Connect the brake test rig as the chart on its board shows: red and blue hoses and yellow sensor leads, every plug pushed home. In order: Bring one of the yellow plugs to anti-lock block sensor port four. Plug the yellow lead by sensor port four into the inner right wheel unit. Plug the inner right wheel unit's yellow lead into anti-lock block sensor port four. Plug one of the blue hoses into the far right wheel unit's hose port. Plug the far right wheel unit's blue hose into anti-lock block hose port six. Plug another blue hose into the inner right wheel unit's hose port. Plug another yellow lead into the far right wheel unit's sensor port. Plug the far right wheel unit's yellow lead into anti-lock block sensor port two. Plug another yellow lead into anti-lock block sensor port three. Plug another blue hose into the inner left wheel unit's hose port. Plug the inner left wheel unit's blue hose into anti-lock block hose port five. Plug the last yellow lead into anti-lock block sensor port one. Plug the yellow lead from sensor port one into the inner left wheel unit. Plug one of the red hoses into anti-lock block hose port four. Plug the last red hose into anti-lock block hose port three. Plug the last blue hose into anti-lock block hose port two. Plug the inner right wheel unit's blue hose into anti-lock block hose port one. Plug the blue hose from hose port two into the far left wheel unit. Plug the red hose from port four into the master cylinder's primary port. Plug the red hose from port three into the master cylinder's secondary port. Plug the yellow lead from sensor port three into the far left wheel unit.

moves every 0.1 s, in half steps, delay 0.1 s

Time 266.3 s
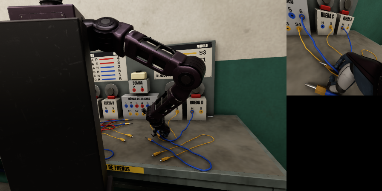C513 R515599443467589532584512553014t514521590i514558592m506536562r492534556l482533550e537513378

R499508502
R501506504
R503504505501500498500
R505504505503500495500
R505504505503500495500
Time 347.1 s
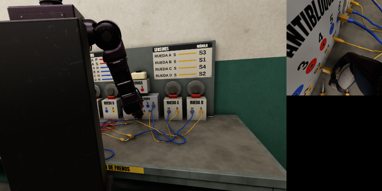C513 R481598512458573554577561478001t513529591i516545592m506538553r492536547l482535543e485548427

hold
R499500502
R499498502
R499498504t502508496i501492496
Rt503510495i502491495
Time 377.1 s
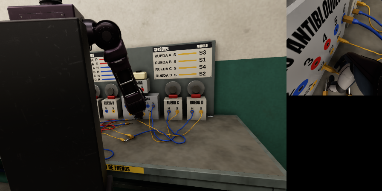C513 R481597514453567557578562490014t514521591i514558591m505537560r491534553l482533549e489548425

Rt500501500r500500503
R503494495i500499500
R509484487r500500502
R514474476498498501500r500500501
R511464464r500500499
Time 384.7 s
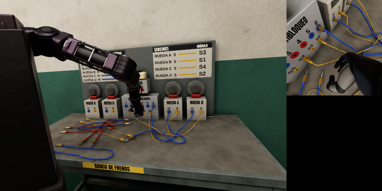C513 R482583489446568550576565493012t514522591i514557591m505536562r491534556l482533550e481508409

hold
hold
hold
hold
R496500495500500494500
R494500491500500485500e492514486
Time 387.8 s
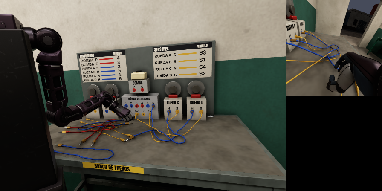C513 R477586471535588531574495432012t514522591i514557591m505536562r491534556l482533550e405554419

R494504490497536497500e464486566
R493504488498538496500e469482567
R493504488498538496500e473478567
R494502490501536497500e479476565
R494502490502536499500e486476562
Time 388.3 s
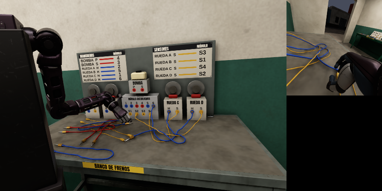C513 R475587468545588515546492411012t514522591i514557591m505536562r491534556l482533550e395550436

R494504490502536499500e492474561
R494506490502536499500e498474559
R494508490504536498500e502472558
R493508488504538500500e507472555
R491508489504536500500e510472552
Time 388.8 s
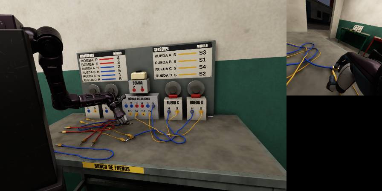C513 R474589465549587503516494401012t514522591i514557591m505536562r491534556l482533550e393543450

R491508489503536501500e514472550
R493510488502536499500e520470548
R493510488504538498500e525470546
R494510490504536500500e528470543
R492512490504536500500e532470541
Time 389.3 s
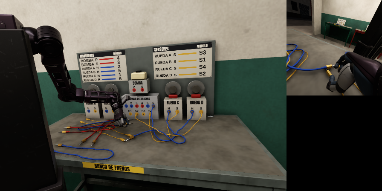C513 R472591463548587490484498401012t514522591i514557591m505536562r491534556l482533550e396536463

R492512490503536501500e535472540
R493510492503534501500e535474533
R495508493503528501500e531480524
R496506495502518499500e523486514
hold
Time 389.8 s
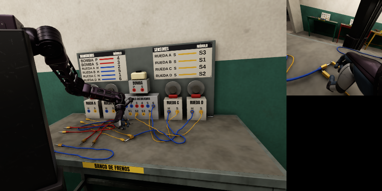C513 R471594461543588479457500410012t514522591i514557591m505536562r491534556l482533550e404529472

hold
hold
R499502498500502500500
R499506498500504500500
R501510497501506502500e517496506
R501510497501508502500e520492507
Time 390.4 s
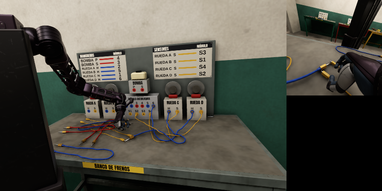C513 R471595461543588478454500411012t514522591i514557591m505536562r491534556l482533550e406529472

R501510497502508499500e522492506
R501510497500508500500e521494504
R503508497500508500500e523496504
R503510497500508500500e522498502
R502510499502506499500e522496502
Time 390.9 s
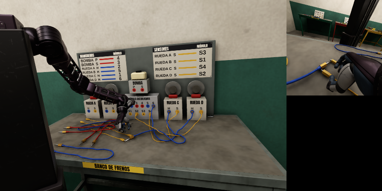C513 R471598460541588475448500414012t514522591i514557591m505536562r491534556l482533550e411527474

R501512497500506500500e522496502
R501510497500508500500
R501510497501508502500
R501510497503506501500e523498499
R501512497e520496501
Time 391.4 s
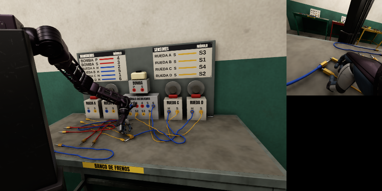C513 R472601460539588473443500418012t514522591i514557591m505536562r491534556l482533550e416527474

R499512498500502500500e515498500
R497510499e512502497
R498508501
R498508501
R499506498
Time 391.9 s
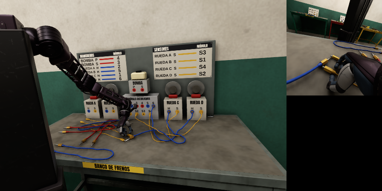C513 R472604460538588473441500419012t514522591i514557591m505536562r491534556l482533550e419527473

R499504498
R499504498
R499504498
R499504498
R499498498
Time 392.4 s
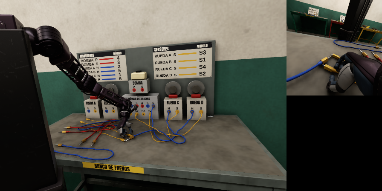C513 R472605460538588473441500419012t514522590i514557591m505536562r491534556l482533550e421528473

hold
hold
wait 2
Rt500499500
Rt500505500i500495500
hold
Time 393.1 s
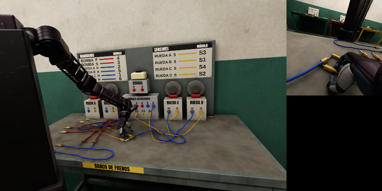C513 R473605460538588473442500419012t514522590i514557591m505536562r491534556l482533550e420527473

Rt500504500
Rt500502500i501495500
Rt500501500i501495500
Rt500498500
Rt500496500i500495500
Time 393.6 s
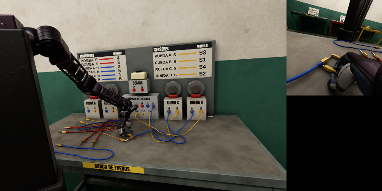C513 R473605460538588473442500419004t515527591i515550592m505536562r491534556l482533550e420527473

Ri500495500
R497500499i500495500
Rt500502499i500499499
Rt500508498i501495497m500500498r500500498l500500498
Rt500509497i501495496m500500497
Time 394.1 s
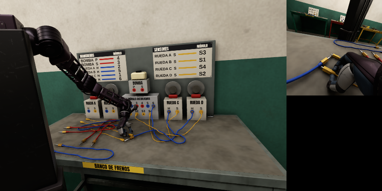C513 R472605460538588473441500419005t515523590i516544592m505536562r491534556l482533550e420528473

R499500498t501505498i501496497r500500497l501500498
R499502498t501506498i501494497m500500497l501500498
Rm500500497r500500498
Rr500500498l500500498
Rt500507497i501492496m500500497r500500498l500500498
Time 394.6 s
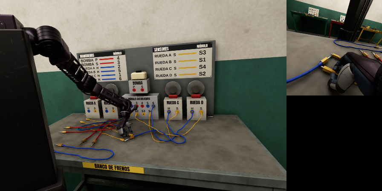C513 R472605460538588473442500419001t515527590i516544591m505536558r492534552l483533547e421528472

Rt501509497i502491495r500500498
Rt501510496i501490494m500500497r500500498l500500498
Rt501511495i499489492r500500498
Rt501512495i501488492m500501498r500501498l500501498
Ri502489492r500501498
